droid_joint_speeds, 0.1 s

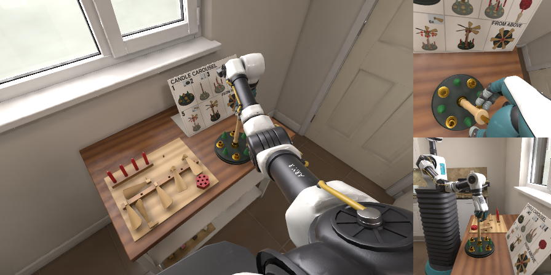R joints 48 24 54 13 -96 20, 540 -447 998, -39 26 -88, 73 -50 -47, 35, tips 15 22 124, 24 71 125, 6 72 125, -10 40 66, -21 39 60. Torso joints 461. Base. Head -28 49. Camera 62 -42 1560, 58 -31 -75, -47 -88 0

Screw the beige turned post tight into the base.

[0.04, -0.01, -0.07, -0.02, 0.00, -0.05, 0.64, 0.000, 0.000, 0.000, 0.000, 0.000, 0.000, 0.000, 0.000, 0.000, 0.000, 0.000, 0.000, 0.000, 0.000, 0.000, 0.000, 0.000, 0.000, 0.00, 0.00, 0.00]
